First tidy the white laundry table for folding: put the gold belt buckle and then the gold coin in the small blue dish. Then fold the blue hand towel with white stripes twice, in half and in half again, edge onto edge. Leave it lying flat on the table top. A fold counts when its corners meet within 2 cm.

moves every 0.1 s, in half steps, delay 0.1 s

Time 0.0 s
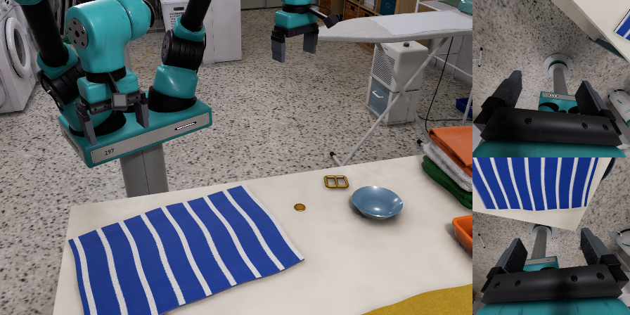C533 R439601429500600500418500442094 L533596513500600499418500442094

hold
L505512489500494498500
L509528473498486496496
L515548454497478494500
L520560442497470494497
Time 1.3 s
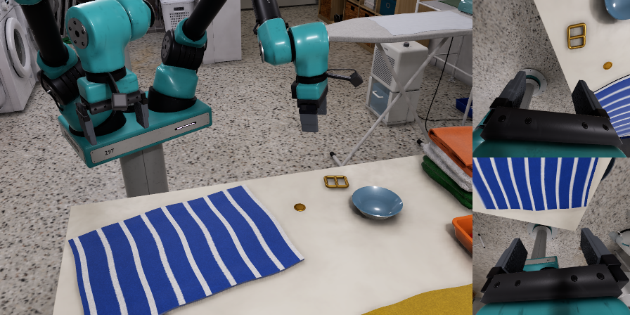C533 R439601429500600500418500442094 L544629481514599497465502407081

L523566435495466490500
L522562441495468492500
L519552450495474492500
L514536464497482494500
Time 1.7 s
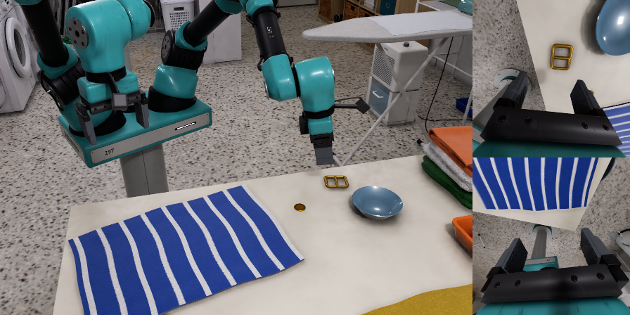C533 R439601429500600500418500442094 L548643467520598499489501401076

L508520479498490496500
L503510490500496498500
hold
L500500500
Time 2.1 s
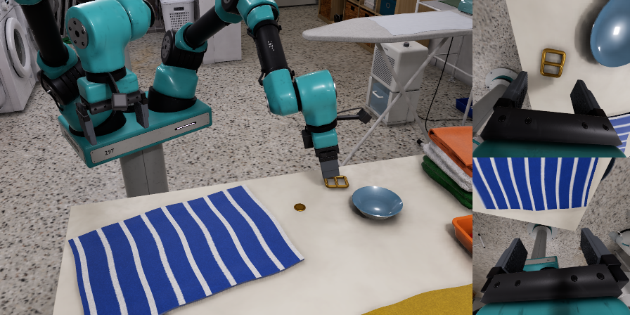C533 R439601429500600500418500442094 L550647463522598499496500400076

hold
hold
L514510499500498500495
L528524499500498500491
L534534500
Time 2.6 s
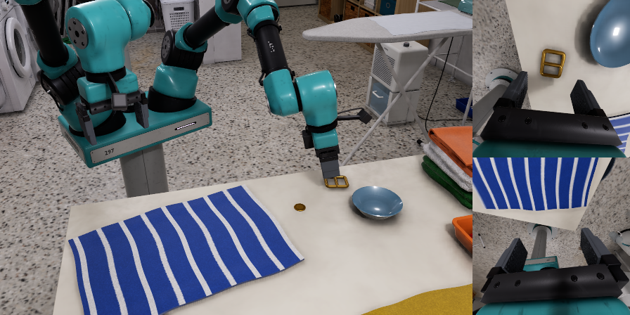C533 R439601429500600500418500442094 L551648463522598499496500400073

L530536499
L518534498498498500500
L506528499
L500514500500500500500
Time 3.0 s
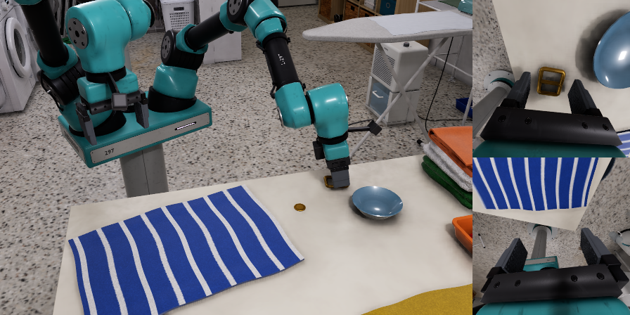C533 R439601429500600500418500442094 L557655463522598499497500400067

L500506500
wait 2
L500502500
L500506500
L500510500
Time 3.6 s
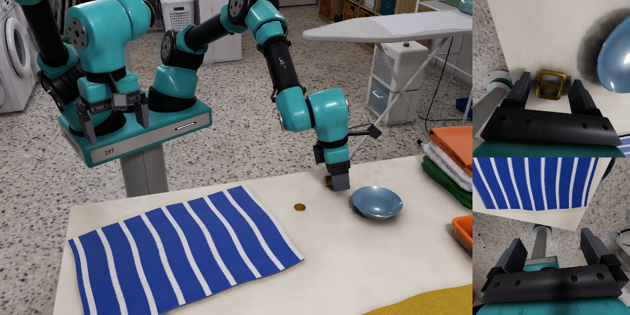C533 R439601429500600500418500442094 L557657463522598499497500400067

L500512500
L500510500
L500500500
hold
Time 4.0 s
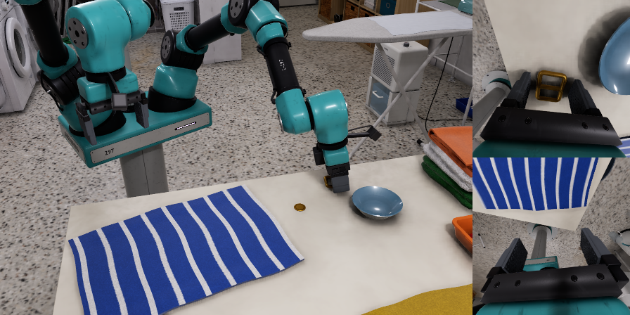C533 R439601429500600500418500442094 L557658463522598499497499400067

hold
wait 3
L500500500500500500472
hold
hold
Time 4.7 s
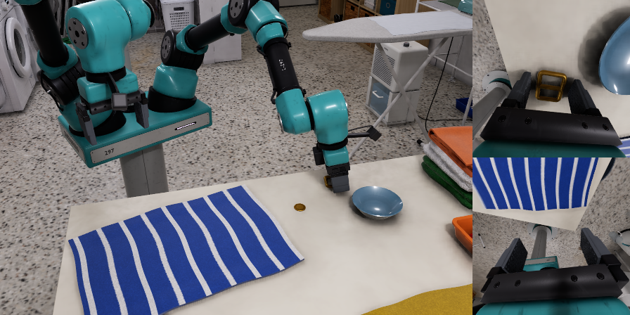C533 R439601429500600500418500442094 L557658463522598499497500400061

hold
hold
hold
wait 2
L504482498500508498500
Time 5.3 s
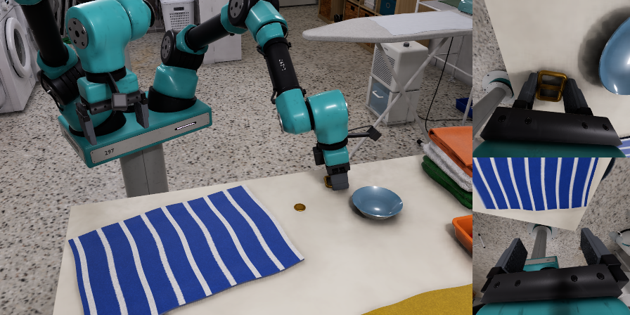C533 R439601429500600500418500442094 L557658463522598499497500400047

L507466491498518496500
L510454481498526496500
L515454474498532496500
L517466472497534494500
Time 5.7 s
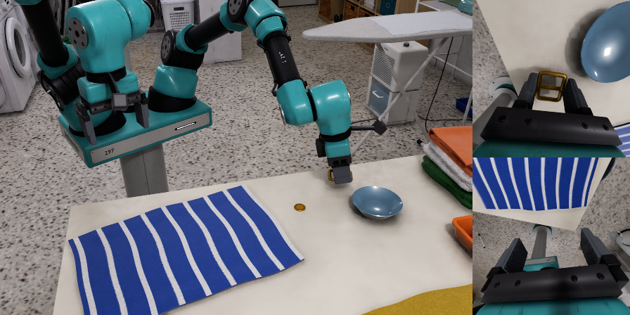C533 R439601429500600500418500442094 L559651460524597495482499402047

L515482474497534494500
L515492472497534494500
L519494470495534494500
L521498466495534494500
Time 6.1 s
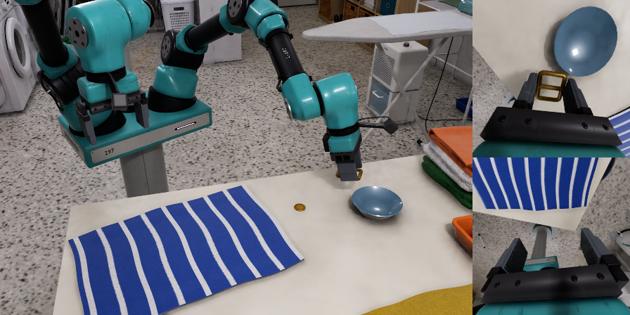C533 R439601429500600500418500442094 L562647454525596486457498410047

L521498466497534494500
L521498466498532496500
L521498466497532494500
L521498468497534494500
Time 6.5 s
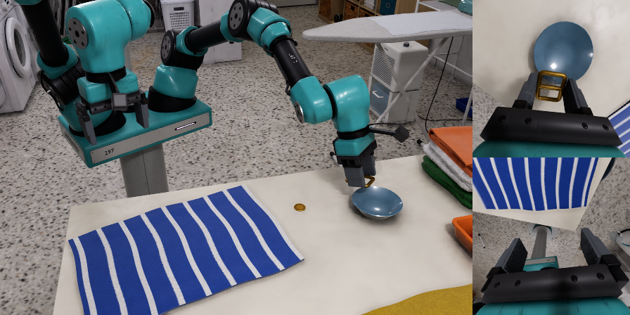C533 R439601429500600500418500442094 L567646446524594478436498424047

L519500468497534494500
L517502470496532496500
L513506474498528496500
L514516478
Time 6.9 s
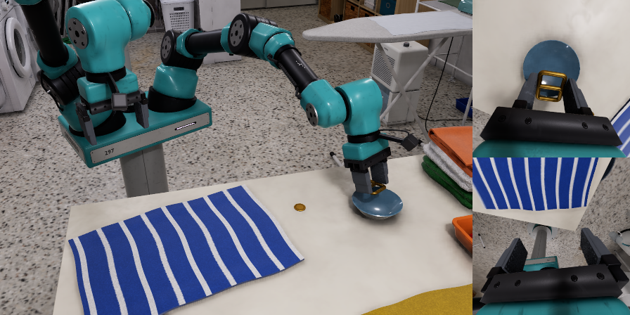C533 R439601429500600500418500442094 L571646440521593470419499442047

L510526481500504498500
L507520489
hold
hold
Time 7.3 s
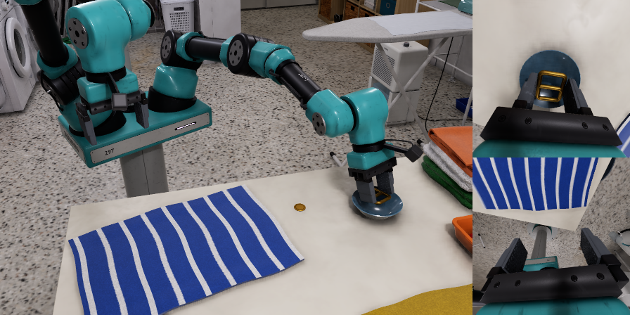C533 R439601429500600500418500442094 L573650436521593469416500445047

hold
L500508498
L502516498
L502520498
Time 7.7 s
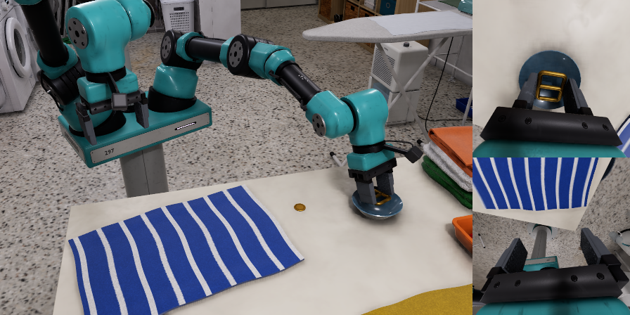C533 R439601429500600500418500442094 L573652436521593469416500445047

L502516498498500500510
L500510498500500500509
hold
hold
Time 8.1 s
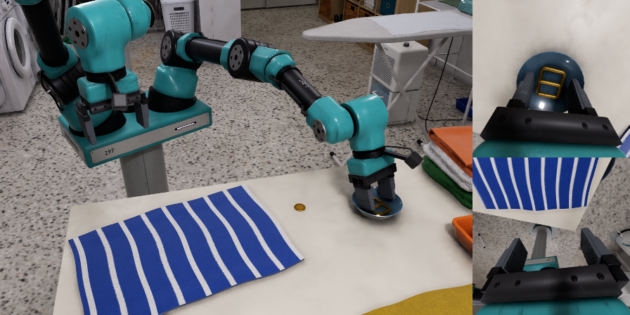C533 R439601429500600500418500442094 L573654436521593469416500445056

hold
hold
L495478511
L486456520
L468446523502502502500
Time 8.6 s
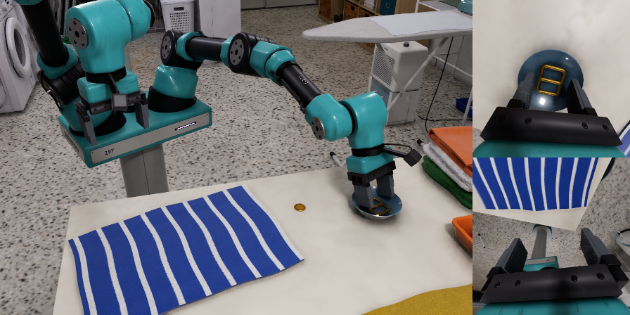C533 R439601429500600500418500442094 L572651437521593469416500445056

L446458522509506505497
L423476516515508510500
L407502510522510514500
L398516505526512513500
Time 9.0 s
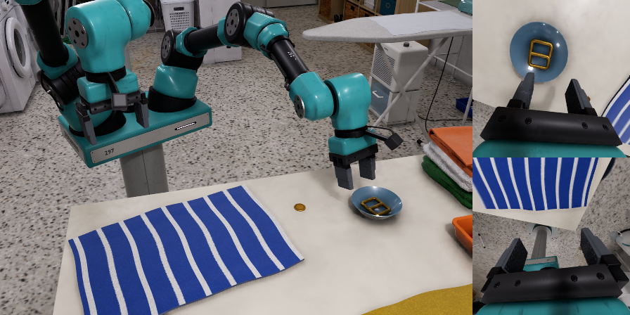C533 R439601429500600500418500442094 L559644441515596475414500449056

L398516503526512513497
L402516502524512514500
L412514503521510512500
L432510503517508510500
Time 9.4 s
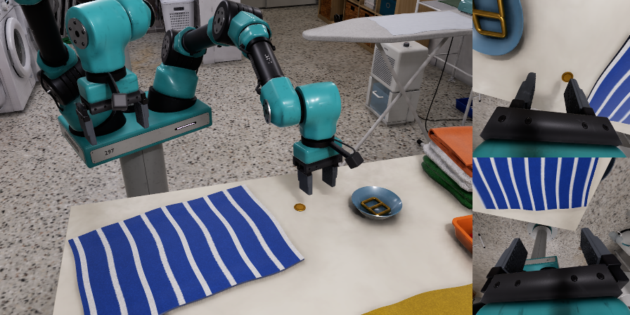C533 R439601429500600500418500442094 L537647443504600492410501457052

L454508501513504507500
L476506501506502503500
L490502499502502502500
hold
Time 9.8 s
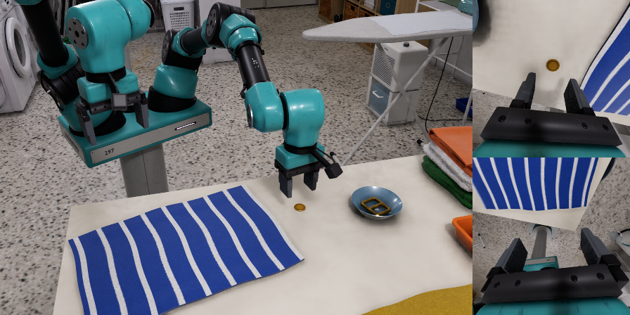C533 R439601429500600500418500442094 L529649443501600499408500460052

hold
hold
L505516489500500500493
L510530481500500500490
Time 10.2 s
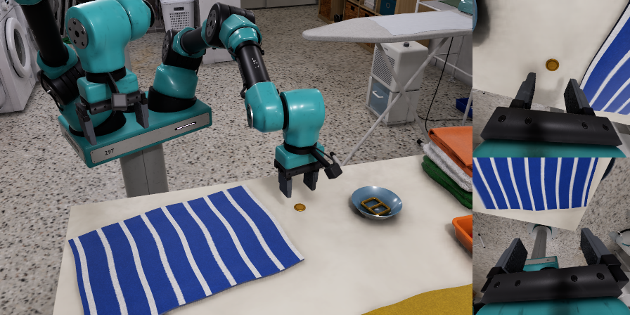C533 R439601429500600500418500442094 L529649443500600500408500460052

L508540481
L505536487
L501530494
L502522498
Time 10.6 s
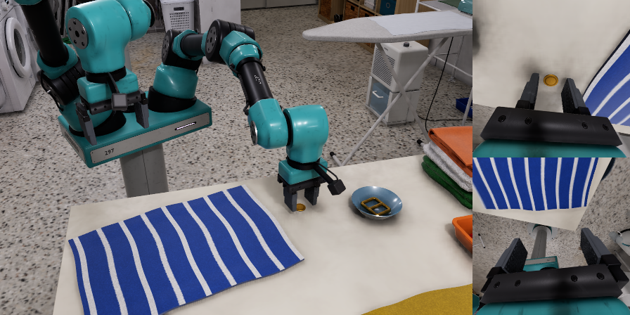C533 R439601429500600500418500442094 L530657439500600500408500460042

L500514498
L500510500
hold
hold
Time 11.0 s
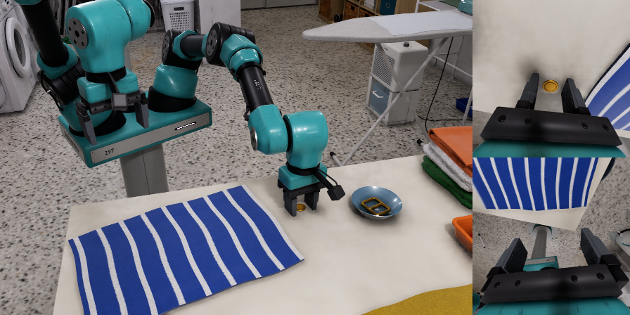C533 R439601429500600500418500442094 L530659439500600499408500460042

L500504500500500500497
hold
L500504500500500500497
hold
L500504500502500500497
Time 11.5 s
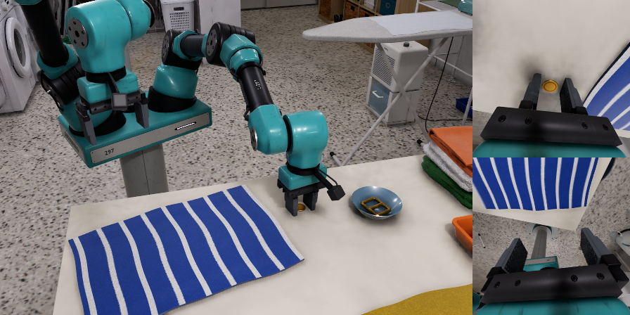C533 R439601429500600500418500442094 L530659439500600499408500460036

hold
L500504500500500500497
hold
L502504502500500500497
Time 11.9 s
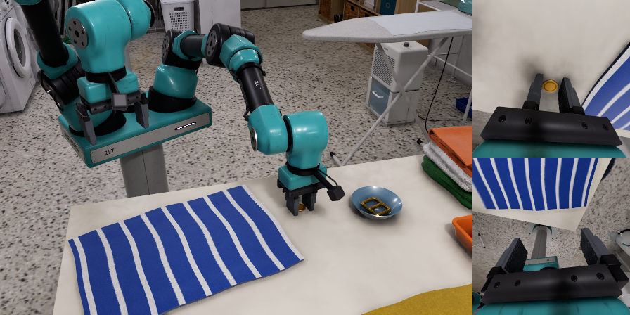C533 R439601429500600500418500442094 L530659439500600500408500460030

hold
L502504500502500500497
hold
hold
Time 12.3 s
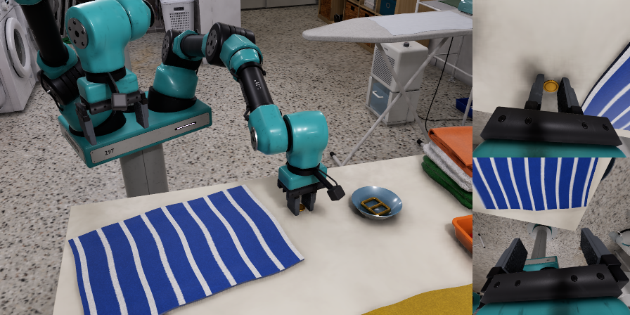C533 R439601429500600500418500442094 L530659439500600500408500460026

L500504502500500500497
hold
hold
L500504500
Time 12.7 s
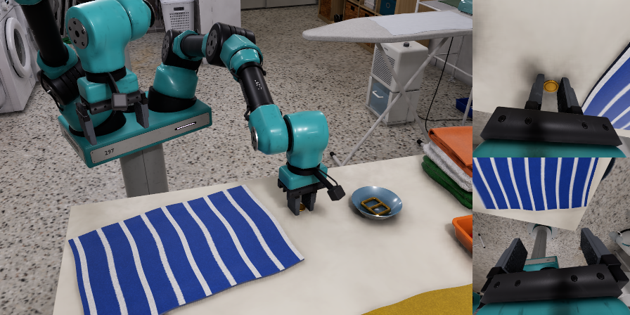C533 R439601429500600500418500442094 L530659439500600500408500461026

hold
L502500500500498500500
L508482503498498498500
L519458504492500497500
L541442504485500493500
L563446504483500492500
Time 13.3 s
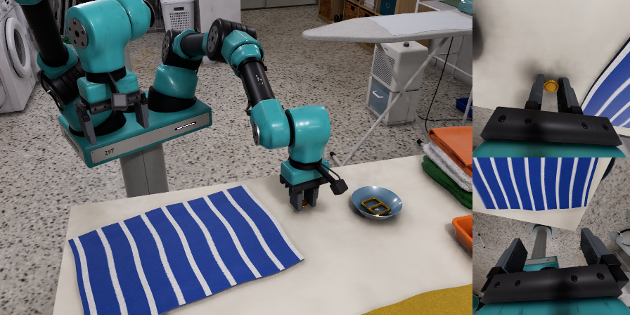C533 R439601429500600500418500442094 L532655439501600497408500460026

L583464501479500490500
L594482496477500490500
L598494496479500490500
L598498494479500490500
